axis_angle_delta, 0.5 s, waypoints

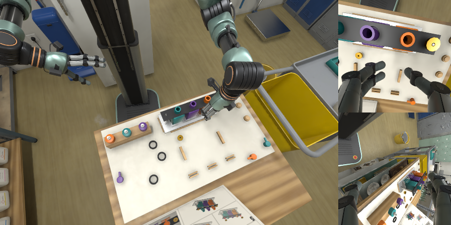R 188 -76 196, -3 76 -65, 1 65 76, 126, tips 0 -75 146, 12 74 147, -12 74 147. L 398 361 152, 0 0 -100, -33 94 0, 36, tips 0 28 145, 12 -26 147, -12 -26 146. Base. Camera 590 126 692, -37 11 -92, 17 98 5

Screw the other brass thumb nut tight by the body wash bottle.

right position: 0.0 0.0 0.0; thumb: 0.0 0.0 0.0; index: 0.0 0.0 0.0; middle: 0.0 0.0 0.0
left position: 1.9 -4.6 -1.6; rotation: 0.00 0.00 1.00 47.8; thumb: 0.0 0.0 0.0; index: 0.0 0.0 0.0; middle: 0.0 -0.1 0.0
base: 0.0 0.0 0.0
